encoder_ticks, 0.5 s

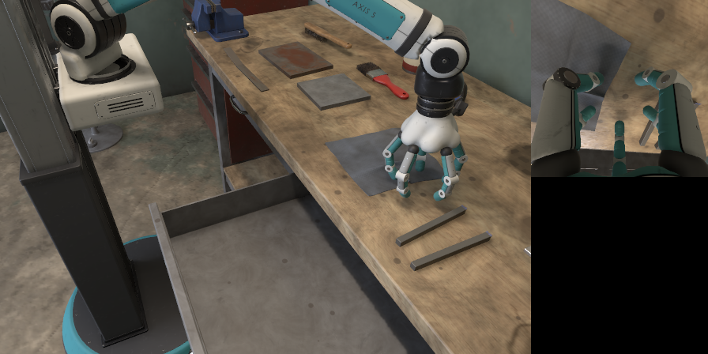R joints 43 57 59 -3 60 86, 576 -499 181, 1 -9 -100, -61 -79 6, 82, tips 0 -50 146, 47 -15 146, 29 40 146, -29 40 146, -47 -15 146. Torso joints 695. Camera 67 -951 702, 29 72 -63, 92 -39 -3
2538,2697,2718,2009,2732,3025,82,0,-50,146,47,-15,146,29,40,146,-29,40,146,-47,-15,146,695

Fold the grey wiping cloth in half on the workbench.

2542,2694,2721,2009,2731,3020,95,0,-57,146,54,-18,146,33,46,146,-33,46,146,-55,-17,147,695
